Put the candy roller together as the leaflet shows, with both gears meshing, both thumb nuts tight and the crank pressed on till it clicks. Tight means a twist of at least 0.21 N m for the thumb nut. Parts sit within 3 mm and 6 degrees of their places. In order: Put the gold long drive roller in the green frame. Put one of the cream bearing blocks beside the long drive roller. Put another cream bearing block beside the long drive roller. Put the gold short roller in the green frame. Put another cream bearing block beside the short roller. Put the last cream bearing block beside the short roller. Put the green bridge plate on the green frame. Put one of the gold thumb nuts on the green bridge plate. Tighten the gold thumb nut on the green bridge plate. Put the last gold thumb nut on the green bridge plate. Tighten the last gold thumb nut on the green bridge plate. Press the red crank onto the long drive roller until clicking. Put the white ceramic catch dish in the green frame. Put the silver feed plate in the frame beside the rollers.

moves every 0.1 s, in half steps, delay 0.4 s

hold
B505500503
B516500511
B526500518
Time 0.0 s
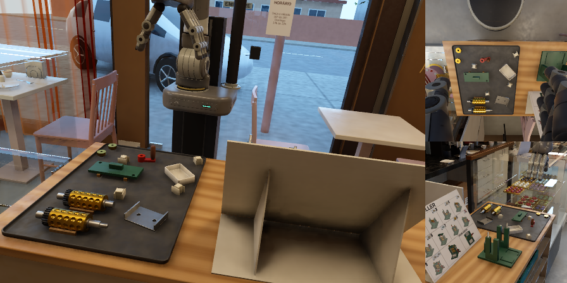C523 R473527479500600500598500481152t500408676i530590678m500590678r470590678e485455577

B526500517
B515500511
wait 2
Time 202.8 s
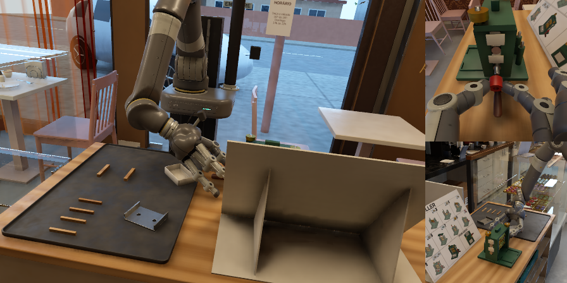C523 R518603449586550493486511402016t500479675i530595676m500518677r470595676e478483500

R500498500
R503498499501500498500
R506500500
R507500498
R509500499
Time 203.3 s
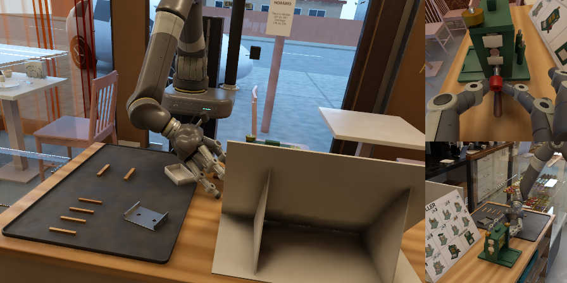C523 R519603449586551495486515402016t500479675i530595676m500518677r470595676e479483499

R511500500e513500499
R511500500
R513500499
R513498499
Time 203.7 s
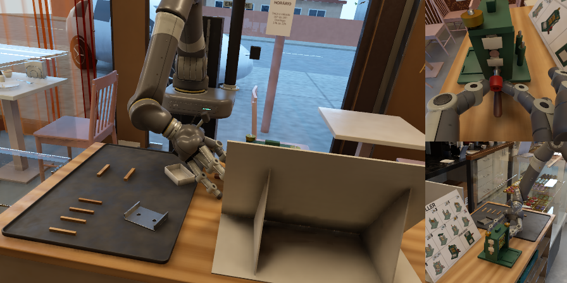C523 R520603448586551496486516402016t500479675i530595676m500518677r470595676e479483499

R511498500
R511498500
R511498500
hold
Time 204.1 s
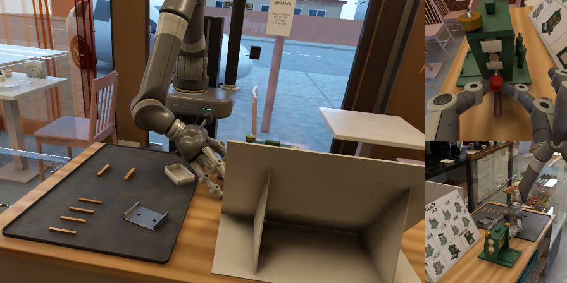C523 R522603448586551496486516402016t500479675i530595676m500518677r470595676e481484499

R504498500
hold
hold
R499498502
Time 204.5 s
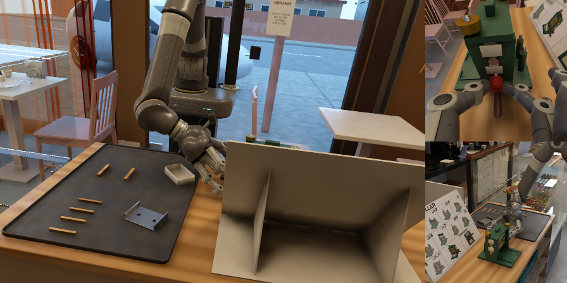C523 R524603448586551496486516402016t500479674i530595676m500518677r470595676e482483499

R497498501
R497498501
hold
hold
R497498503
R495498502
hold
R495498502
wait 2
